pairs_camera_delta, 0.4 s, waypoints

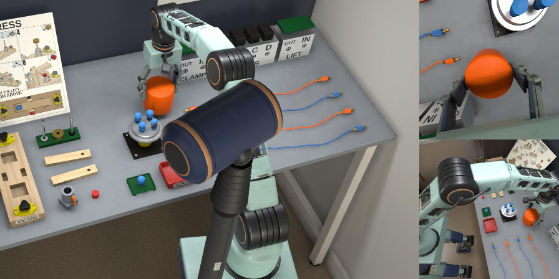R -150 -147 2070, -12 65 75, -91 24 -35, 89. Base. Camera 2427, 12 -64 -76

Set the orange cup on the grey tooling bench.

position x=-2 y=+16 z=+19 rotation rx=+0.2 ry=+0.0 rz=+0.1 grip=-10 | base forward=+0 left=+0 turn_left=+0.0
